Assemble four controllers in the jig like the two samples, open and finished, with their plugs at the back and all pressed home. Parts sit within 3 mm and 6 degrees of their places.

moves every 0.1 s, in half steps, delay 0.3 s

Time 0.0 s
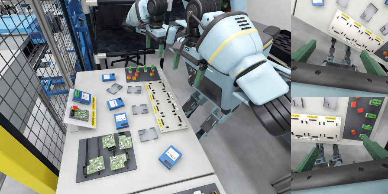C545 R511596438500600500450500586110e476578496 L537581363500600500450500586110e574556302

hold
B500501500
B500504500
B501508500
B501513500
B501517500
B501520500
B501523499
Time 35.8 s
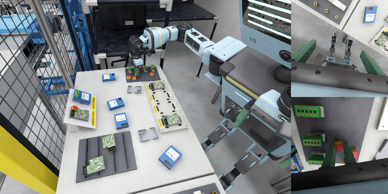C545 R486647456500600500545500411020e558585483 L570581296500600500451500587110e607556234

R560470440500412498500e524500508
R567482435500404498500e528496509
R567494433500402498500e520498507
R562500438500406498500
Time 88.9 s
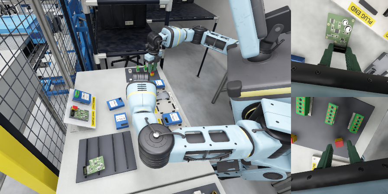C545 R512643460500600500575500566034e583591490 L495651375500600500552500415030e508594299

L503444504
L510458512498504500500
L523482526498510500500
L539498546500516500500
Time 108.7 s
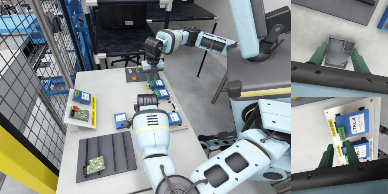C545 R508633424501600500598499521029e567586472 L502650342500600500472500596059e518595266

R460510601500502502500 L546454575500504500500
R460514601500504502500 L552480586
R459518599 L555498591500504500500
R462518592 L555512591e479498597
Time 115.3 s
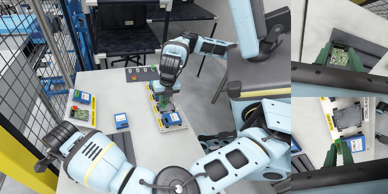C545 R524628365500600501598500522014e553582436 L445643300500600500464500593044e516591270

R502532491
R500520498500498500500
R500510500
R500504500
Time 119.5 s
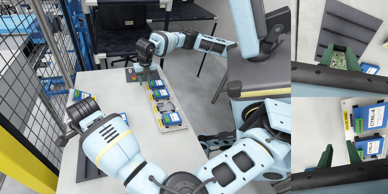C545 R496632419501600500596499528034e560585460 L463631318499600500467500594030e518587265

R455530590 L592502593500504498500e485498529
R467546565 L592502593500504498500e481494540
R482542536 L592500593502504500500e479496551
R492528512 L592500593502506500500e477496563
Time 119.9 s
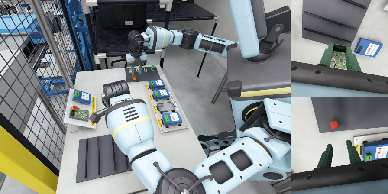C545 R485636442501600500595500530034e560587459 L482631338500600500470500595030e516588270

L592502591e477494573
R500506498500498500500 L590500591500504498500
L585498588500506500500
L580502581
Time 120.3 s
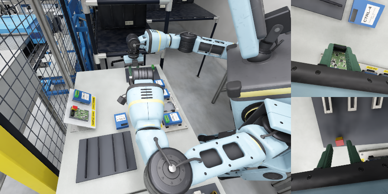C545 R483642447500600500595500530034e559590457 L502632358500600500473500596030e511586282

L565508565502504498500
L548516548
L527536527
L515554514e498522513
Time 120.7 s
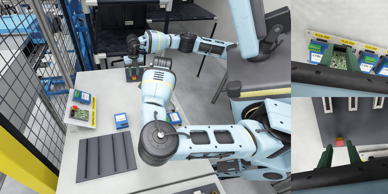C545 R483642447500600500595500531034e559590457 L518632376500600499477501597030e508586300

L505550505
L500532500
hold
L500504498
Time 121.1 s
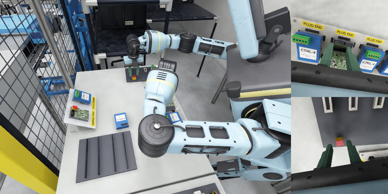C545 R482643446501600500595500531034e559591457 L522641380501600500477500597030e507591305

L500500500
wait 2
L500504500500502502500
L500508500499502504500
L500510500
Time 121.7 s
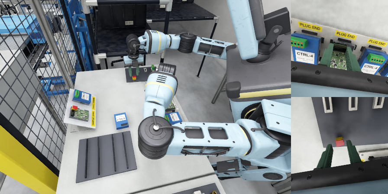C545 R482642446500600500595500531034e559590458 L522643380501600500477500597030e507592304

L500508502
L500510500
L500510500
L500508500
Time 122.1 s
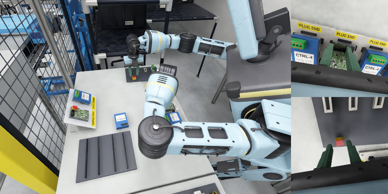C545 R482642446500600500595500531034e559590457 L522645380499600499478500598030e507592305

L500506500
hold
R500500500
hold
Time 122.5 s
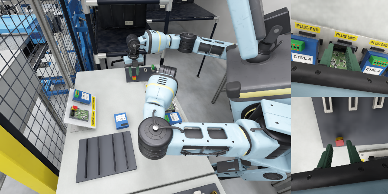C545 R482642446500600500595500531034e559590457 L522646380499600500478500598030e507593305

hold
L500500500500500500500
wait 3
R500508502 L500500500500500500514
R503518504500502500500 L500500500500500500513
R502524502
R500522500
R500516500 L500492500
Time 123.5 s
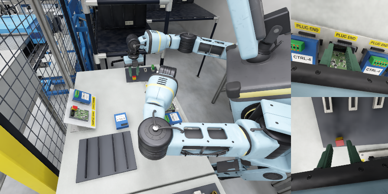C545 R483644447500600500595500531034e559591458 L522646380499600500478500598041e507593305

R500510500500500502477 L495484497500506500500
L474474491500522500500
R500502500500500500500 L448470483500542500530
L428478475500560500500
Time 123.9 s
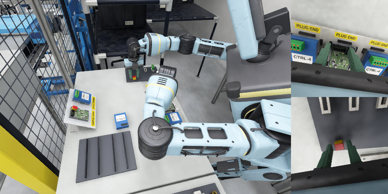C545 R483648447500600500595500530034e559593459 L522645380499600500478500598043e507592304

L415492469500572500500
L408500466500576500500
L408504464498578500500e503498473
R500500500 L408506464498580500500e503496481
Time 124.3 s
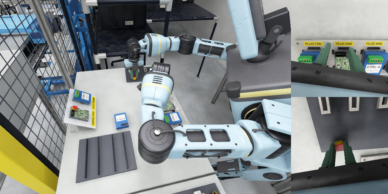C545 R483648447500600500595500530020e559593459 L510640375499600500514500599043e508591297

R502492500 L408508466500580500500e502500487
R502482500 L408514466500580500500e502504489
R505462493 L417516469500572500500
R512432479 L430516474498560500500
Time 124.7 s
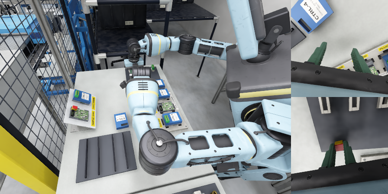C545 R483648447500600500595500530020e559593459 L490641367500600500566500575073e508591292

R525420457500502500500 L452512482498542502500
R541434434 L478508492500520502500
R550460420500504498500 L495504497500506502500
R555484413500504498500 L500502500
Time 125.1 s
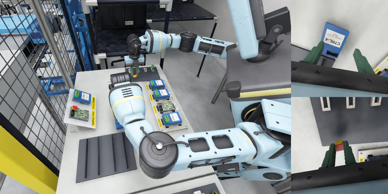C545 R485637443499600500595501530020e561587461 L474644361501600500594499535073e508592292

R557498410500504498500
R558502408500504498500
R558500406
R558500406498504498500
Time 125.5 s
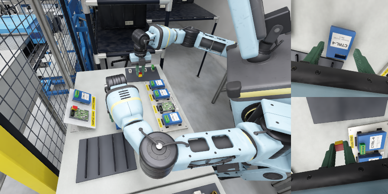C545 R496630426500600501596500528020e562585465 L472645360500600500596500530073e509593292

R556502408
R555502411500504500500
R550502416500504500500
R543506427
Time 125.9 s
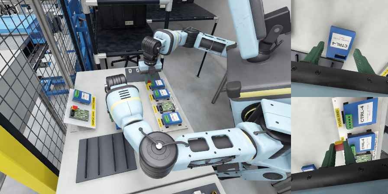C545 R509629406500600500597500525020e561585461 L472645360500600500595500530073e509593292

R533526449
R519550472
R508554488
R503542495500502500500
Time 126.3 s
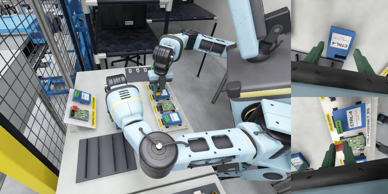C545 R520631389500600500597500523020e558586455 L472645360500600500595500530073e508593292

R502524500
hold
R500502500
hold
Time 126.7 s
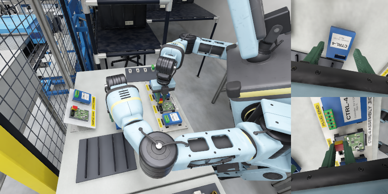C545 R522641387500600501598500522020e558591455 L472645360500600500595500530073e508593292

hold
R500504500
R500508502
R500510502
R500512502
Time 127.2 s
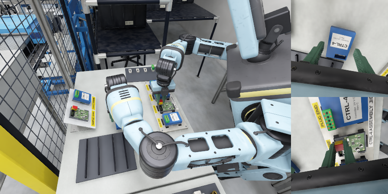C545 R522642387500600500598500522020e558591455 L472645360500600500595500530073e509593292

R500514500
R500514500
R500510500
R500508498
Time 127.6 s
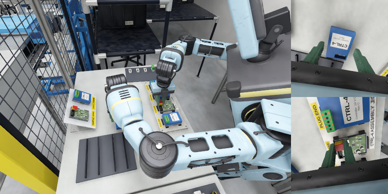C545 R522644387500600500598500522020e558593455 L472645360500600500595500530073e509593292

hold
hold
R500500500
hold
hold
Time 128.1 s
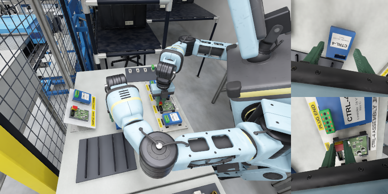C545 R522646387500600500598500522020e558594455 L472645360500600500595500530073e508593292

hold
R500500500500500500514 L498510502
R500500500500500500513 L497520505500502498500
L499526504
R500498500 L500526502
R500490500 L500520500
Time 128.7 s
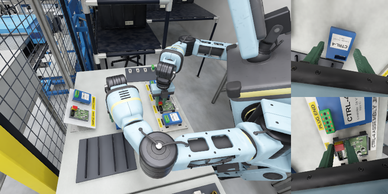C545 R522646387500600500598500522033e558594455 L472647361500600500596500529073e508594293

R499476504 L500514500500500500476
R499452518
R499434537
R495448564
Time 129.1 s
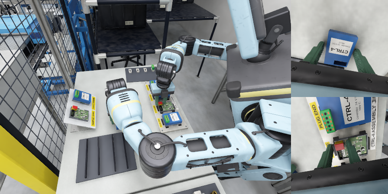C545 R522643387500600500598500522033e558592455 L472652361501600500596500529063e508596293

R494474587500502500496
R494492601
R493498607 L500498500
R491500607500502498500 L502488500
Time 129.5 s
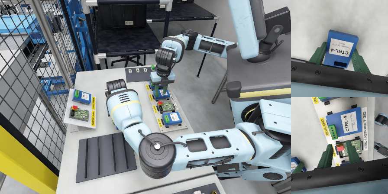C545 R520633400500600500598500521029e562587465 L472652361501600500596500529059e508596293

R491500607 L506472501500504500500
R493500607502502500500 L526446509500522500500
R493500605502504500500 L550430519500542500500
R495500605 L581442532500564500500e500470500
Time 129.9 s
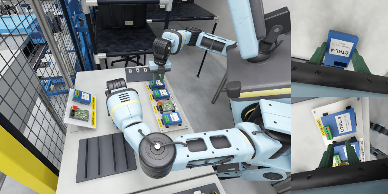C545 R518633424501600500598500520029e572588478 L472649361500600500596500528059e508595293

R495500607500502500500 L605470542500584500500e498480513
R493500607 L616488546500594500500e497494519
R491500607500502502500 L619496547500598498500e496500533
R493502603 L620500547500598498500e496502543
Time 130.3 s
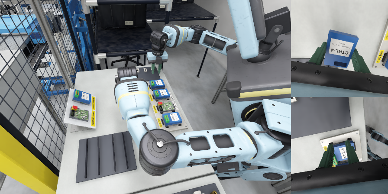C545 R517633447501600500598499519029e581589488 L489638368499600500598501482059e508589293

R495506592500502500500 L619500547500596500500e497500549
R497522570 L610502543500588500500e498502555
R497534547502502500500 L594506538500576498500e500504555
R496532523 L564514525500552498500
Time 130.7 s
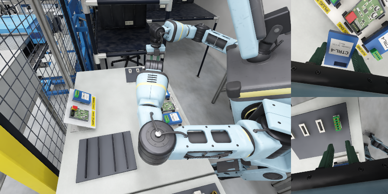C545 R515633469500600500598500517029e587589493 L514637378499600500561500421059e507589302

R497518507 L533518512500528498500
L513518504
R500502498 L502512502502502500500
hold
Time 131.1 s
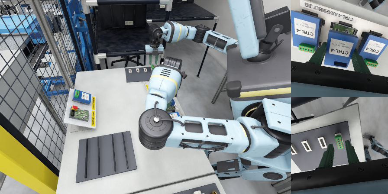C545 R514639475501600500599499517029e588591494 L529639384500600499524500403059e507591311

hold
hold
L502506500
L502510500
